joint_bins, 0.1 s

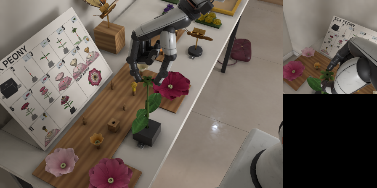R joints 27 -4 128 34 69 -91, 469 -4 1008, -16 39 -91, 92 39 0, 16, tips 21 41 176, 21 94 177, 9 62 103, -14 58 91, -30 55 83. Torso joints 491. Camera 161 460 1540, 40 -55 -73, -81 -58 0

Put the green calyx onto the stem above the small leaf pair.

128 129 129 129 127 127 27 128 128 128 128 128 128 128 128 128 128 128 128 128 128 128 128
